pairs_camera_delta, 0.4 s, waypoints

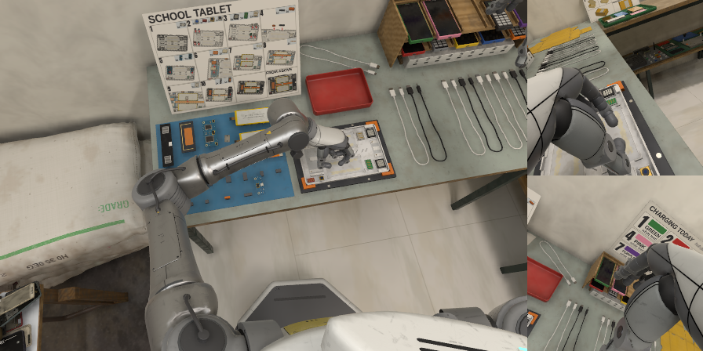R 436 -255 617, 1 36 93, -6 -93 36, 104, tips 9 -10 133, 25 112 135, 7 113 135, -11 113 131. L 201 -29 975, 21 62 76, -97 24 7, 7, tips 17 -34 122, 18 -67 124, 6 -47 79, -11 -43 71. Base. Camera 956, -1 -36 -93

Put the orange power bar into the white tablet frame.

R: position x=+0 y=+0 z=+0 rotation rx=+0.0 ry=+0.1 rz=+0.0 | L: position x=-140 y=+31 z=-11 rotation rx=+1.3 ry=-2.1 rz=+1.1 grip=-1 thumb thumb_x=+0 thumb_y=+0 thumb_z=+1 index index_x=+0 index_y=+0 index_z=+0 middle middle_x=+0 middle_y=+0 middle_z=+1 ring ring_x=+0 ring_y=+0 ring_z=+0 | base forward=+0 left=+0 turn_left=+0.0
